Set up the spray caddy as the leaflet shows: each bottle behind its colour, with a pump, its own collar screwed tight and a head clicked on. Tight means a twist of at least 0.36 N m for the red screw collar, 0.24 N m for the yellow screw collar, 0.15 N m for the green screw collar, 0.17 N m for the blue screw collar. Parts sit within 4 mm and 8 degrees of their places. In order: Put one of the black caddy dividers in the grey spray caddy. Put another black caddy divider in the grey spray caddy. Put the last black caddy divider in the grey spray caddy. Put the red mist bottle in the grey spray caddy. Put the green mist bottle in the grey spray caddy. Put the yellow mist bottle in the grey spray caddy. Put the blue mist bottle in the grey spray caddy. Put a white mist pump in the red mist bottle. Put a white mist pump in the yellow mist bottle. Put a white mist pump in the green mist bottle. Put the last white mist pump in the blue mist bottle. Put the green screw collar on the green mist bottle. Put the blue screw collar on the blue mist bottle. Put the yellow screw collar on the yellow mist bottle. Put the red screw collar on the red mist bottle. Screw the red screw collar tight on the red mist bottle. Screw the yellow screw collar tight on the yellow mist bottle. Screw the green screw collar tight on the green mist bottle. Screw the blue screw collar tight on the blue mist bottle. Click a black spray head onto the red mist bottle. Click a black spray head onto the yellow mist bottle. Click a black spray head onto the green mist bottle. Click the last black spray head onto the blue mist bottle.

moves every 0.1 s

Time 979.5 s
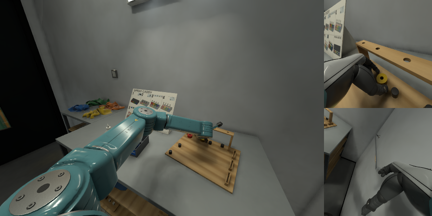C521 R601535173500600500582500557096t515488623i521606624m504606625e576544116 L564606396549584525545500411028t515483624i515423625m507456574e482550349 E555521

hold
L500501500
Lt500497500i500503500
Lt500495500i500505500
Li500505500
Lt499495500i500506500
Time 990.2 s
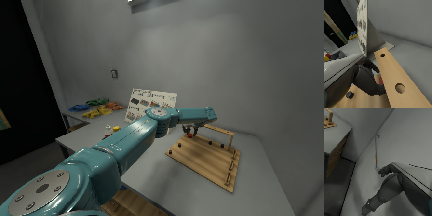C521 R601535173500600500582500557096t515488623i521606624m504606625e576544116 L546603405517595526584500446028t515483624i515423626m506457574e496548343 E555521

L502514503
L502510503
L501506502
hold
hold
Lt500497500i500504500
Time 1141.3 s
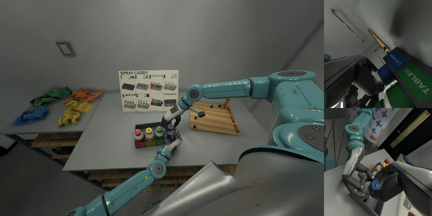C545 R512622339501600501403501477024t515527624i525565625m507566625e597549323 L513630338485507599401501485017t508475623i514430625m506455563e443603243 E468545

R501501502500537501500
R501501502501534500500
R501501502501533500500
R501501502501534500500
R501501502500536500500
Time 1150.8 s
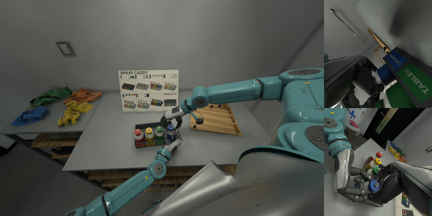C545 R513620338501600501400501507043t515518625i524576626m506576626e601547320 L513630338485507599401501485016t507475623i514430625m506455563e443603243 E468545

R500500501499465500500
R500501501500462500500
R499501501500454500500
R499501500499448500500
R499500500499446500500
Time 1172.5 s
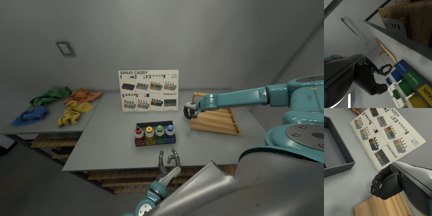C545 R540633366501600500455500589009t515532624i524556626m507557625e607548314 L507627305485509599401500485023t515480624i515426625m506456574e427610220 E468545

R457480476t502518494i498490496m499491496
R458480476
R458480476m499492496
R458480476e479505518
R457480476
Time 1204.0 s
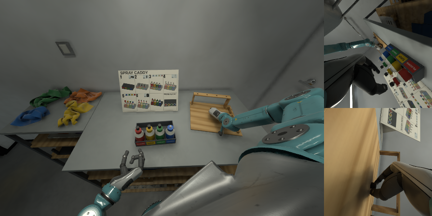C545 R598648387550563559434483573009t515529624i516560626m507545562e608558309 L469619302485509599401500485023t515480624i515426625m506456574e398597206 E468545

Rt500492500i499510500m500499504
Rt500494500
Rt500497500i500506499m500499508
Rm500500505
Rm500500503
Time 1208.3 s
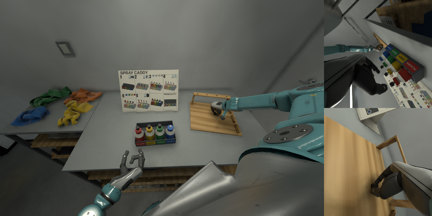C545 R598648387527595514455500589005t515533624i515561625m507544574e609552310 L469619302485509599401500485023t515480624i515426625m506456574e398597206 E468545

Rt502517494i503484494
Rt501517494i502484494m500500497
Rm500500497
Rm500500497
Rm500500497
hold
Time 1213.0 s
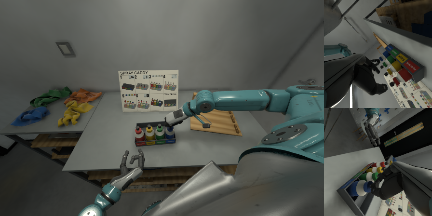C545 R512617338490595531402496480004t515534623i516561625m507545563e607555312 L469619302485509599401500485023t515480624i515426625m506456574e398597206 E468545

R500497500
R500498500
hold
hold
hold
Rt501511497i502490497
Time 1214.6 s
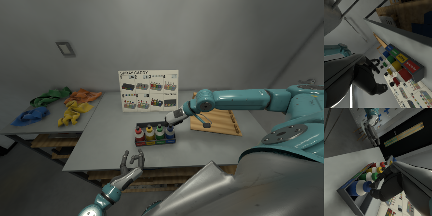C545 R512616337490595531402496480013t516528624i515566625m507545564e607555312 L469619302485509599401500485023t515480624i515426625m506456574e398597206 E468545

R500485500m499500506
R500478500498500499500t500498501m500500503
R500482502493500497500t499499501m500500502
R499490502487500496500m500500502
R499495503484500495500m500500502
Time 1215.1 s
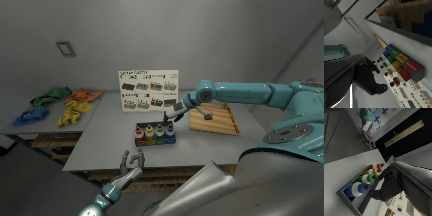C545 R512609338493598521402497480015t515526625i516568625m506544570e606554313 L469619302485509599401500485023t515480624i515426625m506456574e398597206 E468545

R499498502484500495500m500500502
R499498501487500496500m500500502
R499499501491500497500m500500502
R500499501495500498500m500500502
Rm500500502
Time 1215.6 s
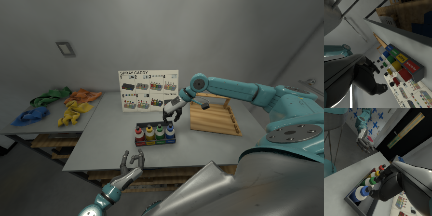C545 R512608337499600500402499480015t515526625i516568625m506544573e600560317 L469619302485509598401500485023t515480624i515426625m506456574e398597206 E468545

hold
Rt500505500i499498501
Rt500506500i499497501
Rt500506500i500495500
Rt500505500i501493500
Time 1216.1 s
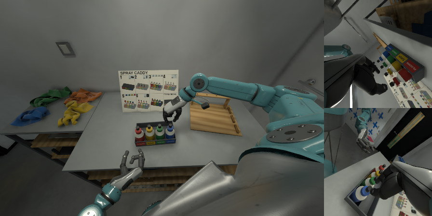C545 R512608337500600500402500480008t515531625i515565626m506544574e600560317 L469619302485509599401500485023t515480624i515426625m506456574e398597206 E468545

Rt500505500i501493500
Rt500505500i501494500
Rt500505500i501493500
Rt500505500i501493500
Rt500505500i501493500
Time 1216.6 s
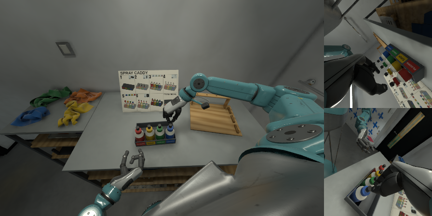C545 R512608337500600500402500480000t515538625i516555626m506544574e600560317 L469619302485509599401500485023t515480624i515426625m506456574e398597206 E468545

Rt500506500
Rt500505498i500494498
Rt500509497i501490497m500500498
Rt501513495i502485495m500500497
Rt502513495i503485494m500500497
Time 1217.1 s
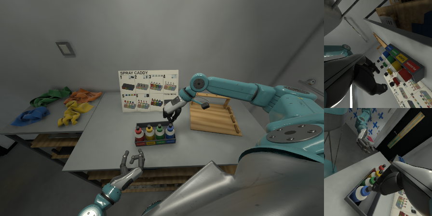C545 R512608337500600500402500480000t515541625i517550625m506544572e600560317 L469619302485509599401500485023t515480624i515426625m506456574e398597206 E468545

Rt502513495m500500497
Rt501503500i500501501m500500497
Ri498501500m500500499
Rt501512497i499491497
Rt501510497i500492497m500500499
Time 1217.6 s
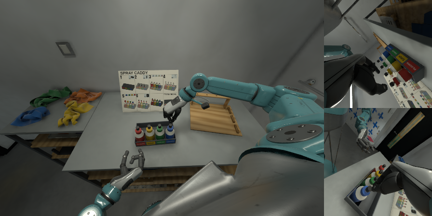C545 R512608337500600500402500480000t515540625i517550625m506544570e600560317 L469619302485509599401500485023t515480624i515426625m506456574e398597206 E468545

Rt501505499i500499500m500500501
Rt502512496i502491497m500500499
Rt502513496i502488496m500500498
Rt502511496i502489496m500500497
Rt502510497i501491497
hold
Rt502510496i501490496m500500499
Rt502509497i501491497
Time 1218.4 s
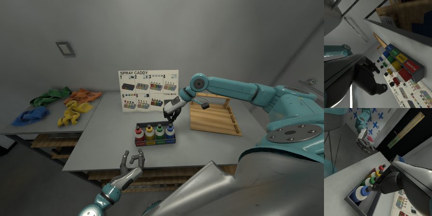C545 R512608337500600500402500480000t514542625i517551626m507544566e600560317 L469619302485509599401500485023t515480624i515426625m506456574e398597206 E468545

hold
Rt502513495i502488495
Rt502511496i502489496m500501499
hold
Rt503514495i503486495m500501499
Ri502486495m500500498
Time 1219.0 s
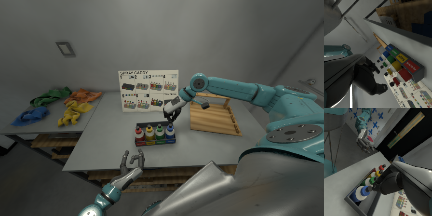C545 R512608337500600500402500480000t514542625i519551626m506545565e600560317 L469619302485509599401500485023t515480624i515426625m506456574e398597206 E468545

Rt502512496i501488496
Rt502506498i499495498m500499500
Rt502504499i501498499m500499504
Rt502502499i500501500m500499506
Ri500501500m500500507
Rt501504499m500500505
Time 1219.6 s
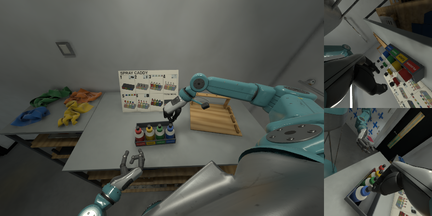C545 R512608337500600500402500480000t514539625i517550625m507543569e600560317 L469619302485509599401500485023t515480624i515426625m506456574e398597206 E468545

Rm500500504
hold
Rm500500502
hold
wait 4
R488501499t501503499
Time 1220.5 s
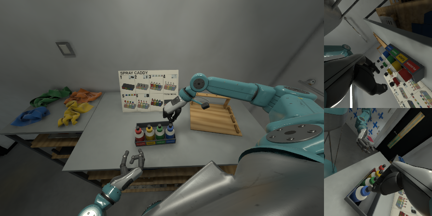C545 R512608337500600500402500480000t514539625i517550625m507543574e600560317 L469619302485509599401500485023t515480624i515426625m506456574e398597206 E468545

R475501498t502498500i499507502
R463501497t501490500i498515501
R455501496t501486499i498517500
R451501496501500500500i498515499
R451501496i499508499
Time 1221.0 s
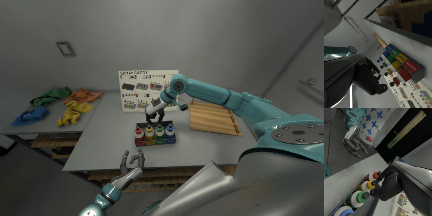C545 R492608336500600500402500480012t515528625i515565626m507543574e582572325 L469619302485509598401500485023t515480624i515426625m506456574e398597206 E468545

R452501495
R454501495i500501500
R462501496e464504508
R473501497
R487500499
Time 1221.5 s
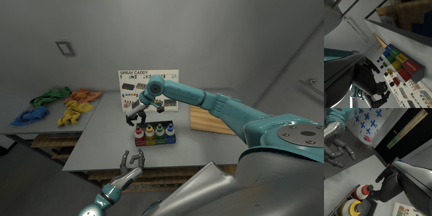C545 R469609334500600500402500480017t515525624i515569625m507543574e561576329 L469619302485509598401500485023t515480624i515426625m506456574e398597206 E468545

R496500500
hold
R500500500500500500500
R500501500
R501507500
R501515499
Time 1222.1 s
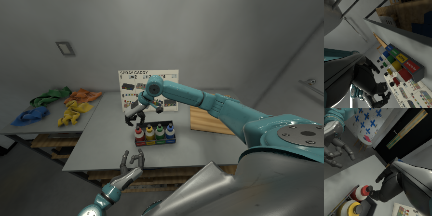C545 R469610334500600500402500480017t515525624i515569625m507543574e561577329 L469619302485509599401500485023t515480624i515426625m506456574e398597206 E468545

R501517499
R500515500
R500509500
hold
hold
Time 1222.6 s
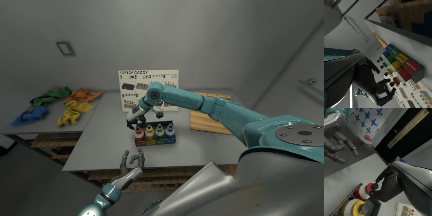C545 R469616333500600500402500480017t515525624i515569625m507543574e561579328 L469619302485509599401500485023t515480624i515426625m506456574e398597206 E468545

Rt500502500i500497500
Rt500505500i500495500
Ri500495500
Rt500504500i500495500
Rt500504500i500495500
Ri500494500
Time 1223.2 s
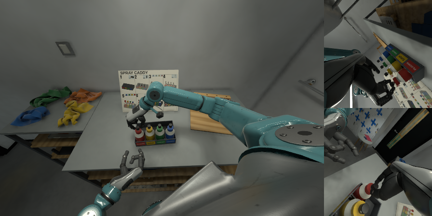C545 R469616333500600500402500480009t515530624i515563626m507543574e561579328 L469619302485509599401500485023t515480624i515426625m506456574e398597206 E468545

Rt500503500i501494500
Rt500501500i500497499
Rt501507498i501493497m500500498
Rt501512496i502489495m500500497
Rt501513496i502488496
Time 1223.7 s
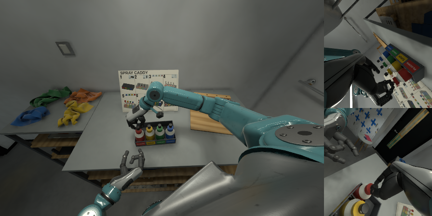C545 R469616334500600500402500480005t515531624i516559625m507544573e561579328 L469619302485509599401500485023t515480624i515426625m506456574e398597206 E468545

R500498500t501513496i502488496m500500497
R500497500m500500497
Rm500500497
R500499500m500500497
hold
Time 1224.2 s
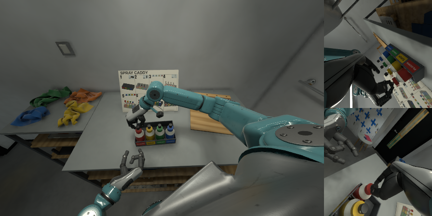C545 R469615334500600500402500480005t515532624i516559625m507544568e561579328 L469619302485509599401500485023t515480624i515426625m506456574e398597206 E468545

Rm500500497
hold
R500502501m500500497
R499503502t501509497i501491497
Rt500503499i500497499m500500501
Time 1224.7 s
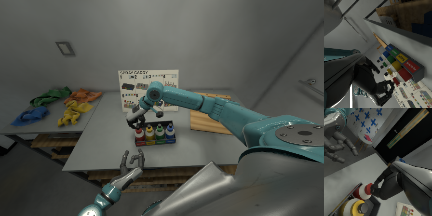C545 R469616334500600500402500480005t515532624i516559625m507544565e561579328 L469619302485509599401500485023t515480624i515426625m506456574e398597206 E468545

Rt500499500i500501500
Rt500499500
Rt500498500i500502500
Rt500498500i500502500
Rt500495500i499506500m500500501
Rm500500502
Ri500505500
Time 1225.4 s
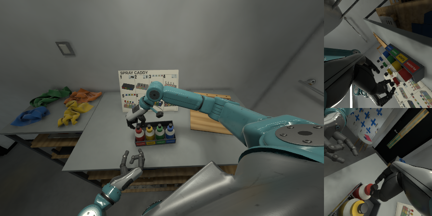C545 R469616334500600500402500480014t515526624i515566625m507544567e561579328 L469619302485509599401500485023t515480624i515426625m506456574e398597206 E468545

Rm500500502
R501499500m499500502
R501488499
R502476497m500500502
R506468489m500500502
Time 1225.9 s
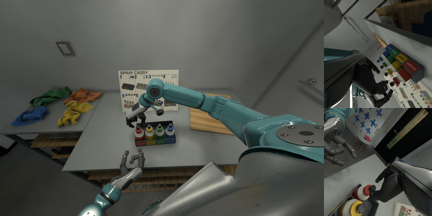C545 R469612334500600500402500480016t515525624i516568625m506544570e561577329 L469619302485509599401500485023t515480624i515426625m506456574e398597206 E468545

R511463481m500500502
R516461476m500500502
R518460472m500500502
R518460471m500500502
R518461471499500499500m500500502
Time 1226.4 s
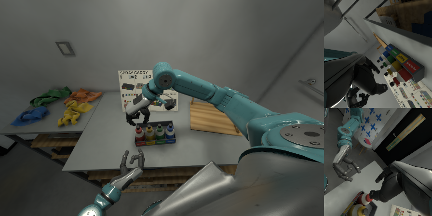C545 R476592322500600501402500480016t515525624i516568625m506544573e566570331 L469619302485509599401500485023t515480624i515426625m506456574e398597206 E468545

R518461471
R518462472
R515469477
R510477483
R505488491
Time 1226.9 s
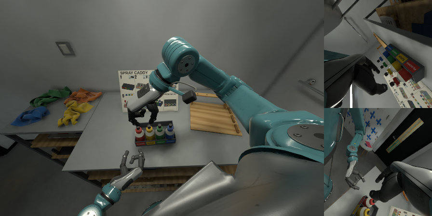C545 R486572307500600501402500481016t515525624i516568625m506543574e566561335 L469619302485509599401500485023t515480624i515426625m506456574e398597206 E468545

hold
hold
hold
R499510508
R498521518
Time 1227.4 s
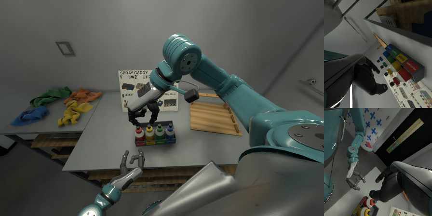C545 R486573308500600500402500480016t515525624i516568625m506543574e567562334 L469619302485509599401500485023t515480624i515426625m506456574e398597207 E468545

R498532526
R497539531
R497542533500500501500
R497542533
R497542532
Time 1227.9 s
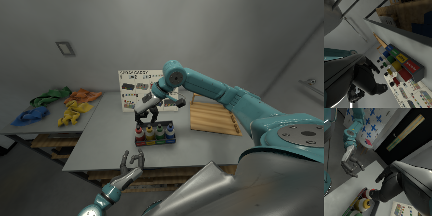C545 R484593324500600499402500480016t515525624i516568625m506543574e574570329 L469619302485509599401500485023t515480624i515426625m506456574e398597206 E468545

R497540531
R497533526
R498524519
R499512510
R500504503
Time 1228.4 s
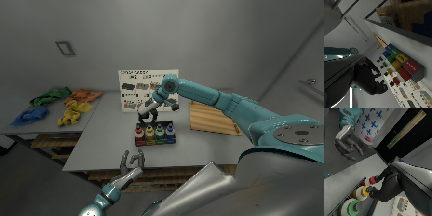C545 R483608336500600499402500480016t515525624i516568625m506543574e574575327 L469619302485509598401500485023t515480624i515426625m506456574e398597206 E468545

hold
hold
R500507500
R500514499
R501517499500501499500
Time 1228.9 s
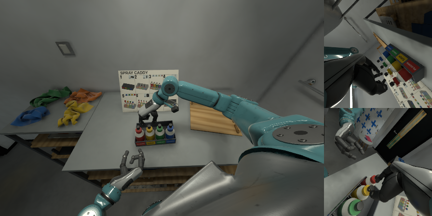C545 R483611336500600500402500480016t515525624i516568625m506543574e574576326 L469619302485509599401500485023t515480624i515426625m506456574e398597206 E468545

R500515500
R500509500
hold
R500500500
Rt501502500i500498500
Rt501504500i500495500
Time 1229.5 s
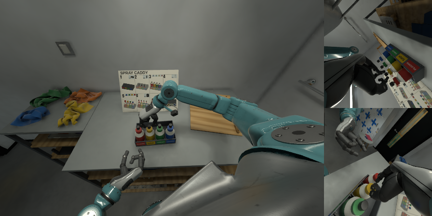C545 R483616336501600500402500481015t515526624i516568625m506543574e574578325 L469619302485509599401500485023t515480624i515426625m506456574e398597206 E468545

hold
Rt500503500i500495500
Rt500503500i500495500
Ri500495500
Rt500503500i500495500
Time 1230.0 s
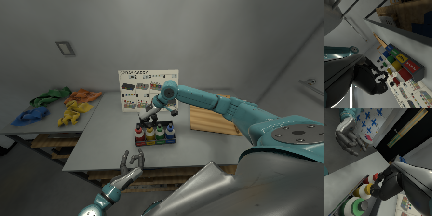C545 R483616336501600500402500481007t515530624i516561626m506544574e574578325 L469619302485509599401500485023t515480624i515426625m506456574e398597206 E468545

Rt500501501i500499500
Rt500503499i501495498
Rt501508498i502491497m500500497
Rt501512496i502487495
R500499500t501512496m500500497
R500497500t501513496m500500497
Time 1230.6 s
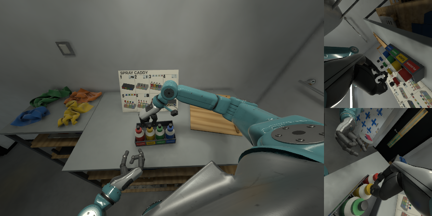C545 R483616336501600500402501481005t516531624i516558625m506544571e574578325 L469619302485509599401500485023t515480624i515426625m506456574e398597206 E468545

Rm500500497
Rm500500497
Rm500500497
hold
Rm500500497
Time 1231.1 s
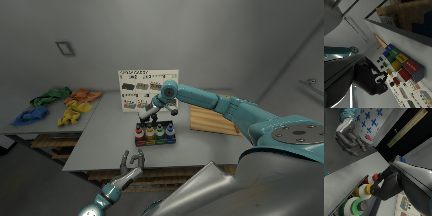C545 R483615336501600500402500481005t516531624i516558625m507544567e574577325 L469619302485509599401500485023t515480624i515426625m506456574e398597206 E468545

R500501499
R499503498t501510497i502491497
Rt500503499i500497499m500500501
Rt500499500i500501500
Rt500499500
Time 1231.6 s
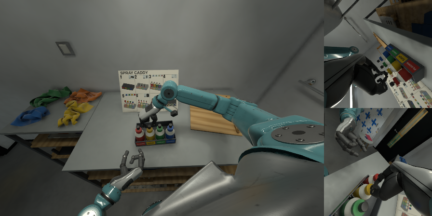C545 R483616335501600500402500481007t515530624i516560625m507544566e574578325 L469619302485509599401500485023t515480624i515426625m506456574e398597206 E468545

Rt500498500i500502500
Rt500498500i500502500
Rt500495500i499507500m500500502
hold
Rt500498500m500501504
Ri500503500
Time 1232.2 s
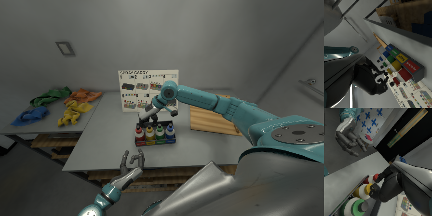C545 R483616335501600500402500481016t515525624i515567625m507544569e574578325 L469619302485509599401500485023t515480624i515426625m506456574e398597206 E468545

R501498500m500500502
R502488500m499500502
R506479501
R522482502m500500502
R539490503
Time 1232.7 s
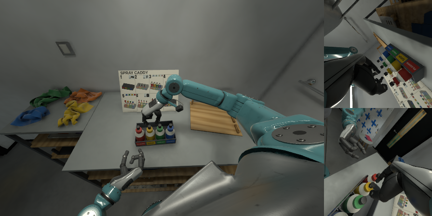C545 R488609336500600500402500481016t515525624i515568625m506544572e579574325 L469619302485509599401500485023t515480624i515426625m506456574e398597206 E468545

R549496503
R550499503m500499501
R541500503500500500500
R529500503m500499501
R515500501
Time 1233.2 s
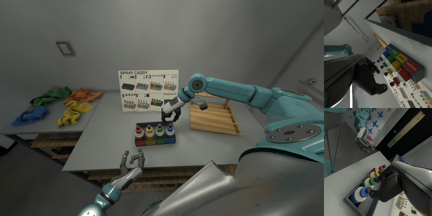C545 R511608337500600500402500481016t515525624i515568625m507543574e599562317 L469619302485509599401500485023t515480624i515426625m506456574e398597206 E468545

R505500500
hold
hold
R500506501
R500512501
R500513500
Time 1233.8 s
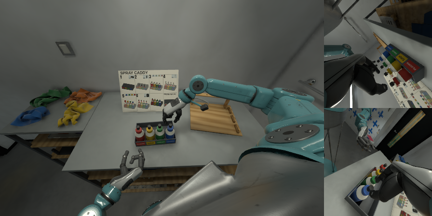C545 R511610337500600500402500481016t515525624i515568625m507543574e600562317 L469619302485509599401500485023t515480624i515426625m506456574e398597206 E468545

R500512500
R500512500
R500510500
R500506500
hold
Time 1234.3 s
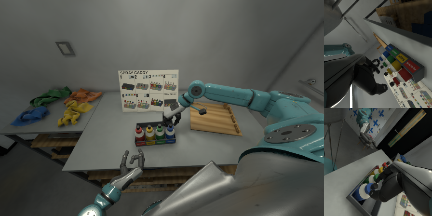C545 R511616337500600500402500481016t515525624i515568625m507543574e599564316 L469619302485509599401500485023t515480624i515426625m506456574e398597206 E468545

hold
Rt500502500i500498500
Rt500504500i500496500
hold
Rt500503500i500496500
Rt500503500i500496500
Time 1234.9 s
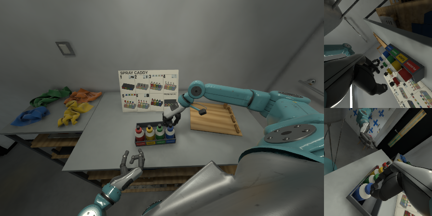C545 R511616337500600500402500481010t515529624i515565625m507543574e599564316 L469619302485509599401500485023t515480624i515426625m506456574e398597206 E468545

Rt500503500i500496500
Rt500503500i500496500
Rt499503500i500495500
Rt500501500i500498500
R500499500t500506499i501494498m500500499
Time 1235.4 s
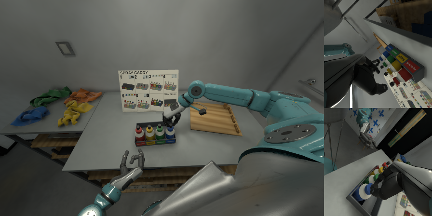C545 R511616337500600500402500481006t515531624i515561626m507543574e599564316 L469619302485509599401500485023t515480624i515426625m506456574e398597206 E468545

R500497500t501511497i502489496m500500497
Rt501512496i502488496
Rt501514496i502487496m500500497
Rm500500497
Rm500500497
Rm500500497
